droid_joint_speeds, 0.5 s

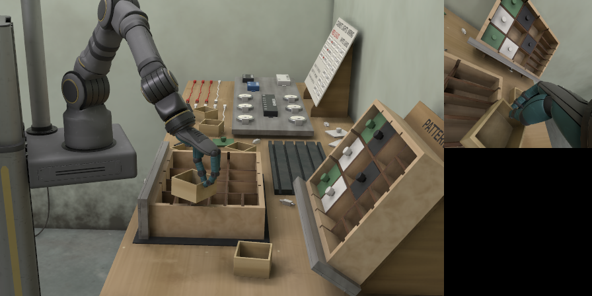R joints 55 30 -26 92 51 33 -58, 247 -504 135, 1 -2 -100, 60 -80 2, 0, tips 13 36 104, 17 46 105, 3 46 105. Torso joints 529. Base. Camera -85 -1601 593, 30 90 -32, 95 -31 1

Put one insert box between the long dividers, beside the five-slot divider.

[0.00, -0.23, 0.22, 0.29, 0.08, 0.08, -0.47, 1.00, 0.000, 0.000, 0.000, 0.000, 0.000, 0.000, 0.000, 0.000, 0.000, 0.000, 0.000, 0.000, 0.000]
